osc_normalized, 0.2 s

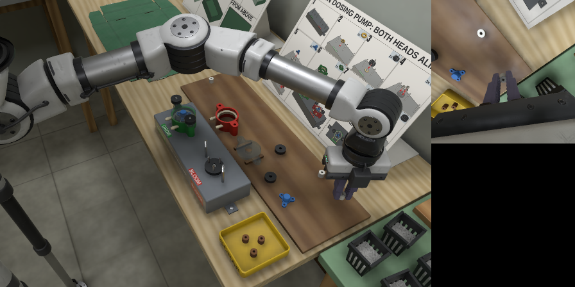R 797 -345 59, 0 0 -100, 88 -48 0, 13. Base. Camera 350 -630 706, 32 60 -73, 89 -46 0

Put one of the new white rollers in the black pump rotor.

[-0.011, 0.006, 0.182, 0.000, 0.000, 0.000, 0.82, 0.000, 0.000, 0.000]
